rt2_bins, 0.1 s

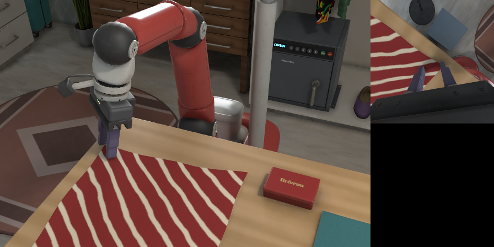R 502 -15 900, 16 -13 -98, -63 -77 0, 36. Camera 1106 435 1520, -72 -33 -61, -39 92 -3

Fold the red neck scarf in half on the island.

0 128 128 127 128 128 128 172
